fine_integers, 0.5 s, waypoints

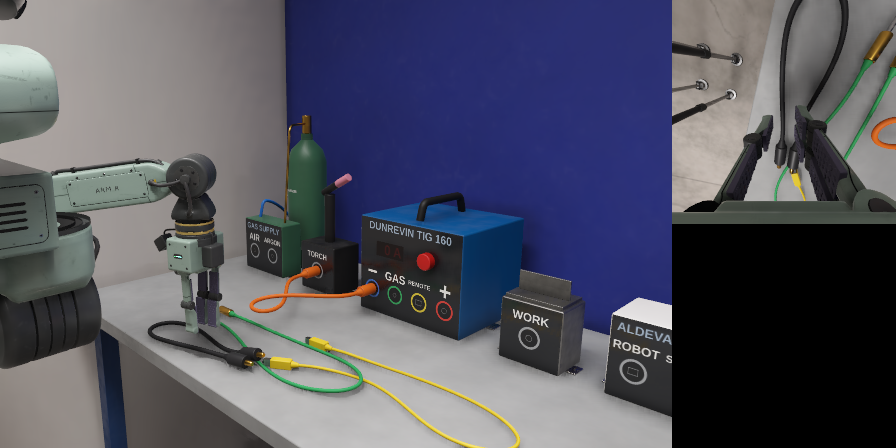R 514 130 67, 0 0 -100, 96 29 0, 27. Base. Camera 22 -722 450, 67 70 -22, 72 -69 0
51440,12954,6681,18697,25215,-15,2750,0,0,0

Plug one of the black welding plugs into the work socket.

51229,12879,6481,18916,25051,-15,2750,-12,-3,0
